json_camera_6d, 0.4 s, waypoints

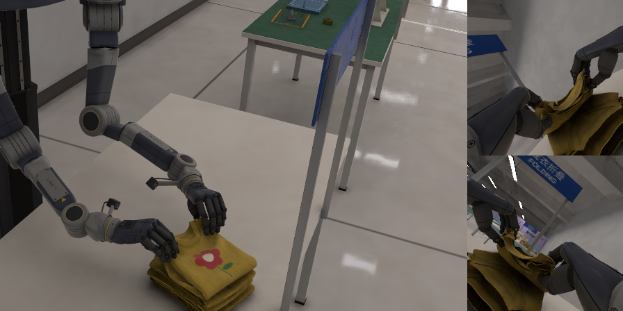R -151 232 1465, 69 70 16, 67 -55 -50, 4, tips 16 39 123, 22 59 126, 4 59 126, -12 52 122, -28 54 109. L -69 191 1554, 24 93 -29, -34 36 87, 4, tips 17 -41 123, 20 -60 126, 5 -59 125, -12 -53 122, -28 -55 109. Base. Camera 1051, 11 -86 -50
{"right": {"position": [-0.151, 0.232, 1.465], "rotation": [0.264, -0.452, 0.852, 0.672, -0.547, -0.499], "gripper": 0.004, "thumb": [0.016, 0.039, 0.123], "index": [0.022, 0.059, 0.126], "middle": [0.004, 0.059, 0.126], "ring": [-0.012, 0.052, 0.122], "little": [-0.028, 0.054, 0.109]}, "left": {"position": [-0.069, 0.191, 1.554], "rotation": [-0.910, 0.113, -0.400, -0.338, 0.356, 0.871], "gripper": 0.004, "thumb": [0.017, -0.041, 0.123], "index": [0.020, -0.060, 0.126], "middle": [0.005, -0.059, 0.125], "ring": [-0.012, -0.053, 0.122], "little": [-0.028, -0.055, 0.109]}, "base": [0.000, 0.000, 0.000]}

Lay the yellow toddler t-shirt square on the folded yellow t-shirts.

{"right": {"position": [-0.159, 0.238, 1.476], "rotation": [0.263, -0.454, 0.852, 0.692, -0.526, -0.494], "gripper": 0.000, "thumb": [0.018, 0.067, 0.110], "index": [0.020, 0.040, 0.118], "middle": [0.004, 0.049, 0.121], "ring": [-0.012, 0.052, 0.121], "little": [-0.028, 0.055, 0.109]}, "left": {"position": [-0.078, 0.196, 1.564], "rotation": [-0.909, 0.112, -0.401, -0.346, 0.331, 0.878], "gripper": 0.000, "thumb": [0.019, -0.066, 0.111], "index": [0.020, -0.042, 0.118], "middle": [0.004, -0.051, 0.122], "ring": [-0.012, -0.053, 0.122], "little": [-0.028, -0.056, 0.109]}, "base": [0.000, 0.000, 0.000]}
